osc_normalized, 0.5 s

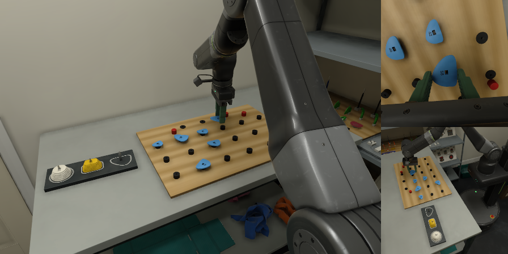R 676 -146 74, 0 0 -100, 98 -21 0, 43. Base. Camera -32 250 519, 80 -31 -52, -37 -93 -2

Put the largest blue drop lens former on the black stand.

[-0.063, 0.602, 0.034, -0.001, 0.005, 0.076, 0.31, 0.000, 0.000, 0.000]
